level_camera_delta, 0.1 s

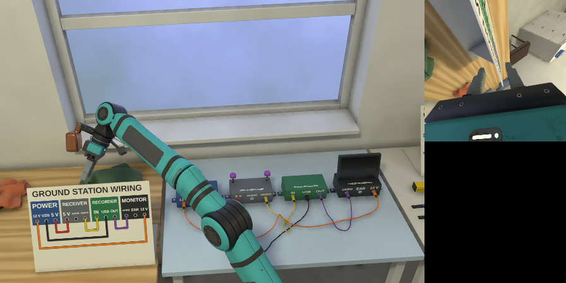R -466 958 1128, -45 77 -45, 4 -48 -87, 44. Camera 1253, -2 59 81, 100 3 0

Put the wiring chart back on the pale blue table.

R498503499499500500500
